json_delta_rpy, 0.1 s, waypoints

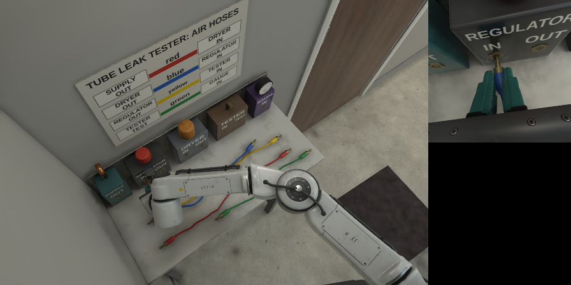R 1009 315 60, 64 0 -77, 0 -100 0, 14. Camera 626 328 1041, 37 -25 -90, -58 -82 -1

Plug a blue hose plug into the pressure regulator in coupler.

{"arm": {"position": {"x": 4.4, "y": -0.7, "z": 0.0}, "rotation": {"roll": 0.0, "pitch": 0.0, "yaw": 0.4}, "grip": 0.00}}
